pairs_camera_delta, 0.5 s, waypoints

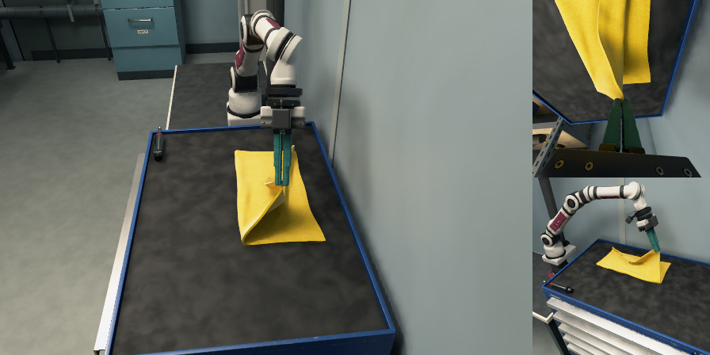R 31 3 825, -1 98 17, 99 4 -14, 3. Camera 1585, 0 -80 -61

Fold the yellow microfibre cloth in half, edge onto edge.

position x=+63 y=+70 z=+17 rotation rx=-4.9 ry=-13.8 rz=-6.9 grip=-2
